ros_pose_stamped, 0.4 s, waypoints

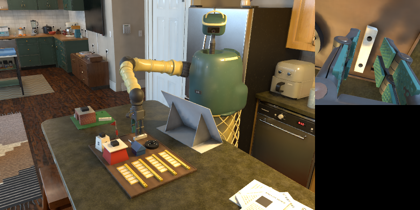R 815 -4 67, 0 0 -100, -21 -98 0, 34. Base. Camera 1781 1099 797, -67 -65 -36, -70 72 0
pose: {position: {x: 0.8152, y: -0.0043, z: 0.0673}, orientation: {x: 0.994, y: -0.106, z: 0.001, w: 0.001}}
gripper: {position: 0.0338}
base: {forward: 0.0000, left: 0.0000, turn_left: 0.000}

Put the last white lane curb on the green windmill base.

pose: {position: {x: 0.8170, y: -0.0068, z: 0.0365}, orientation: {x: 0.994, y: -0.107, z: 0.000, w: 0.000}}
base: {forward: 0.0001, left: 0.0000, turn_left: 0.000}
